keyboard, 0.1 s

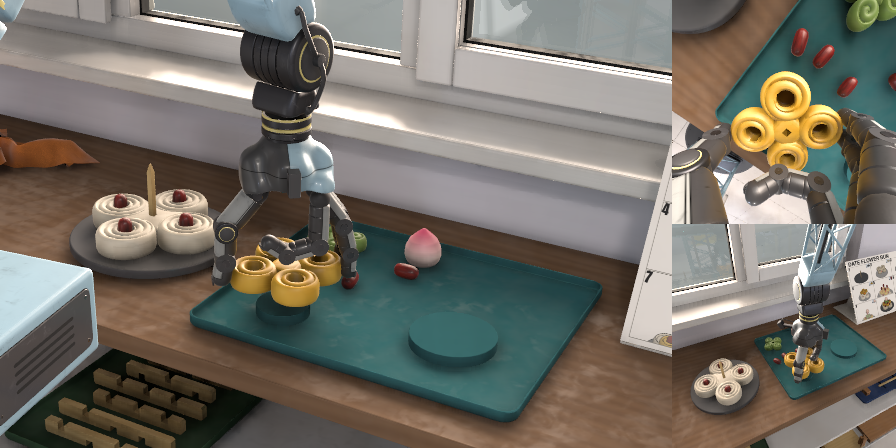R -48 640 1247, 0 100 0, 98 0 20, 138, tips 0 -80 176, 30 78 179, 0 81 180, -30 -25 119. Camera 716, 1 42 91, 100 -2 0

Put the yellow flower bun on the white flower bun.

> a3 r13 w3 x15
